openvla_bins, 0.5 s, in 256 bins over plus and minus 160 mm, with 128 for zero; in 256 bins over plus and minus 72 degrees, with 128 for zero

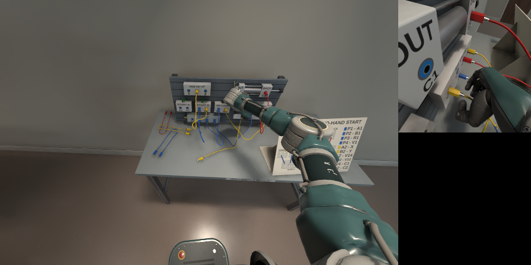R 253 -111 808, -6 26 96, 99 10 3, 13, tips 17 27 107, 17 67 108, 6 43 74, -10 40 66, -22 40 59. Base. Head -5 48. Camera 1450, 0 -67 -74

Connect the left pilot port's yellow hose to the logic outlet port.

127 122 97 128 128 128 33 128 128 128 128 128 128 128 128 128 128 128 128 128 128 128 128 128 128 128 128
